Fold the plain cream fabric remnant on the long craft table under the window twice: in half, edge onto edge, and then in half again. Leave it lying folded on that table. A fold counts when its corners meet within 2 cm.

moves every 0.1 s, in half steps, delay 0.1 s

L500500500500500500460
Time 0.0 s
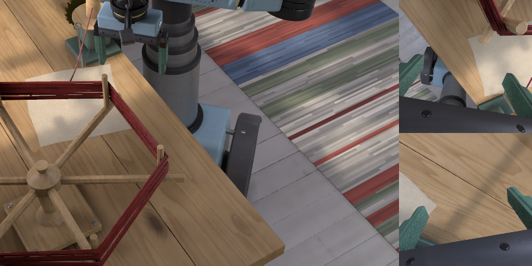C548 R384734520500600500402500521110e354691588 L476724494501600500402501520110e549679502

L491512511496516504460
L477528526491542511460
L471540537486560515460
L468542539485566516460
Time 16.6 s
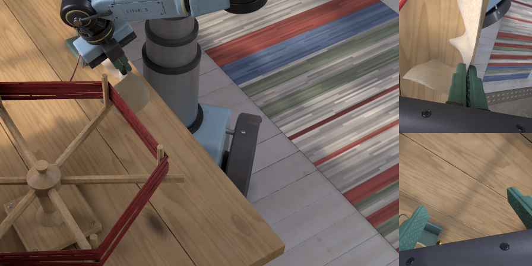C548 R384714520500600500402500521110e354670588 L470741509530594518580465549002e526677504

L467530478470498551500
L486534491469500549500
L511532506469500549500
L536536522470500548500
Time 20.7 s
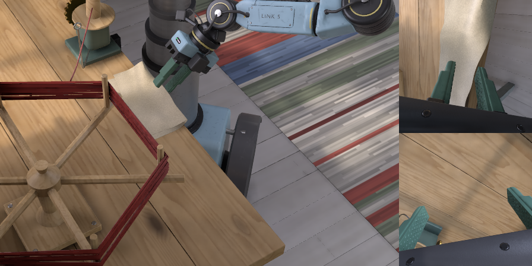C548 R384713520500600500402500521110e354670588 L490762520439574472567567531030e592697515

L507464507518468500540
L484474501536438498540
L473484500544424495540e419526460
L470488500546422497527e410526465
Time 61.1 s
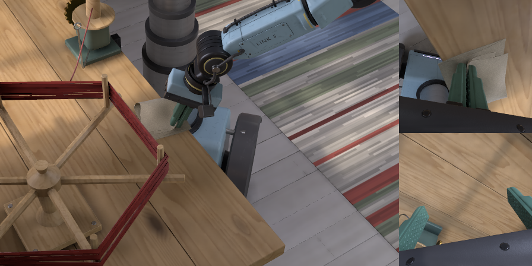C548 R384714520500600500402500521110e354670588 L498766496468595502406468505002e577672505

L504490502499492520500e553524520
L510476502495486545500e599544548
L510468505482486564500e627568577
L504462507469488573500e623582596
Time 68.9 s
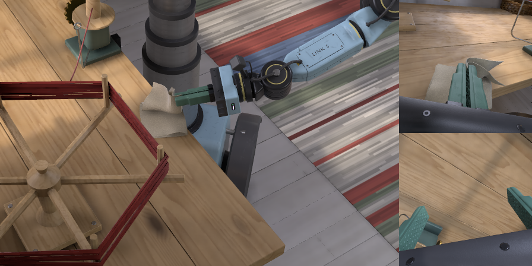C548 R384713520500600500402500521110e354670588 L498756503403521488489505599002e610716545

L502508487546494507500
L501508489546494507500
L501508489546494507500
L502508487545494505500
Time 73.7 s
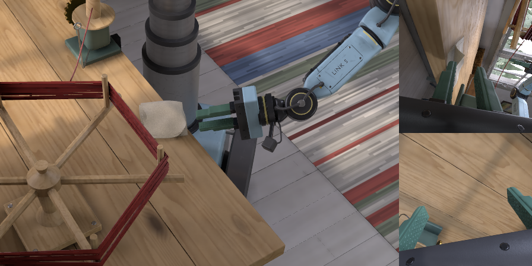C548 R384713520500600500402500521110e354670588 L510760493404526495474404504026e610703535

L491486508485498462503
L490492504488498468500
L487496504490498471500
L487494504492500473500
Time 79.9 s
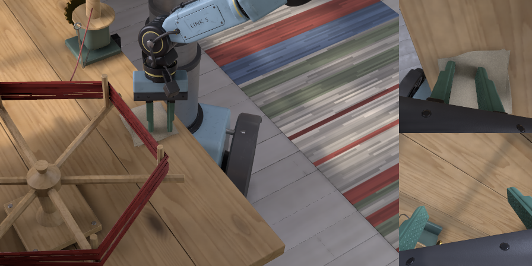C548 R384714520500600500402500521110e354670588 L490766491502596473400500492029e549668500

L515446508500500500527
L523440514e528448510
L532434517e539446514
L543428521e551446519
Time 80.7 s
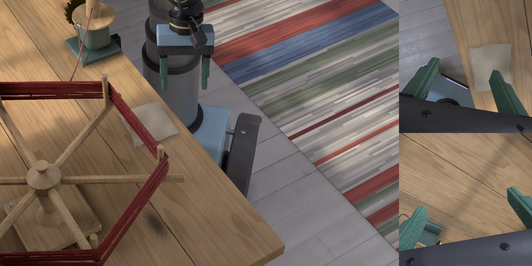C548 R384713520500600500402500521110e354670588 L504738498502596472400499492070e567648507

L515482505
hold
hold
hold
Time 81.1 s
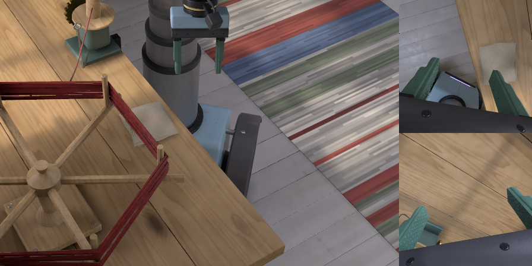C548 R384714520500600500402500521110e354670588 L509731500502596472400499492070e574645510

hold
L500500500
hold
hold
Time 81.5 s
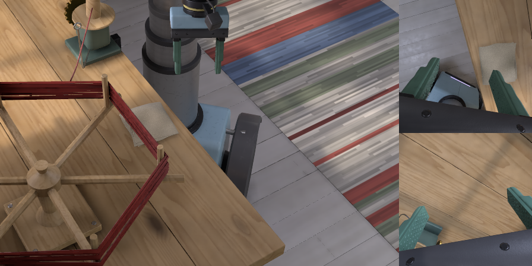C548 R384713520500600500402500521110e354670588 L509731500502596472400500492070e574645510

hold
hold
hold
hold
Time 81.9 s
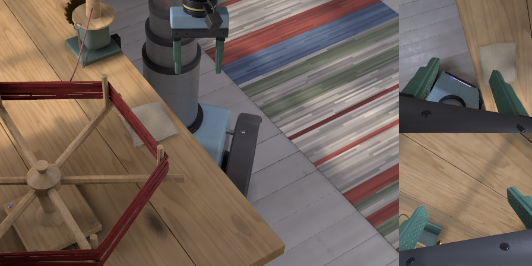C548 R384713520500600500402500521110e354670588 L509731500502596472400500492070e574645510

done
